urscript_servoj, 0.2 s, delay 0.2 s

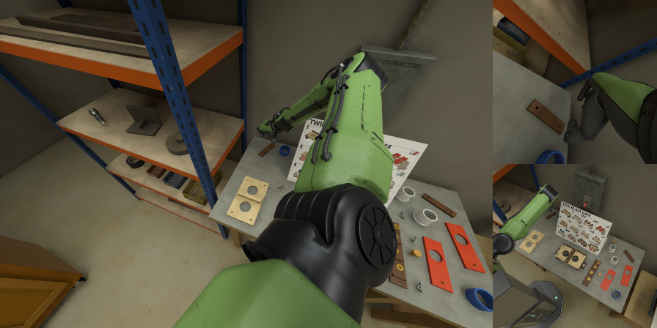R joints -56 106 84 -11 96, 438 -609 96, 0 -34 -94, 100 -3 1, 27, tips 16 18 107, 16 76 107, 7 44 74, -10 40 66. Torso joints 795. Base. Head -49 52. Camera 100 -57 684, 41 -47 -78, -75 -66 0
servoj([-0.9793, 1.8499, 1.4615, -0.1962, 1.6772])
rq_move(182)
set_thumb([0.016, 0.018, 0.107])
set_index([0.016, 0.076, 0.107])
set_middle([0.007, 0.044, 0.074])
set_ring([-0.010, 0.040, 0.066])
set_torso([0.795])
set_base([0.000, 0.000, 0.0000])
set_head([-0.8495, 0.9003])

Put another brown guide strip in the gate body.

servoj([-0.9788, 1.8484, 1.4617, -0.1960, 1.6756])
rq_move(181)
set_middle([0.007, 0.043, 0.073])
set_torso([0.754])
set_base([0.000, 0.000, -0.0001])
